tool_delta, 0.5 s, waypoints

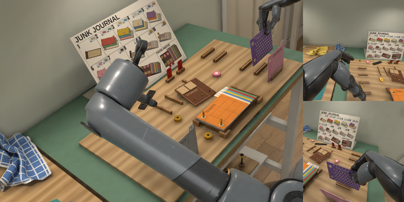R 323 623 1143, -27 88 -38, -74 6 67, 0, tips 17 40 123, 24 51 125, 6 51 124, -13 50 121. L -123 494 650, 34 79 51, 90 -12 -41, 96, tips 17 13 122, 29 -106 123, 6 -107 125, -18 -107 121. Base. Camera 1581, -9 61 79, 99 14 0

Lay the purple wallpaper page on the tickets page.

R545496458511499507501t506536480i498476487m500491495r501494497 L500500500 B500500500
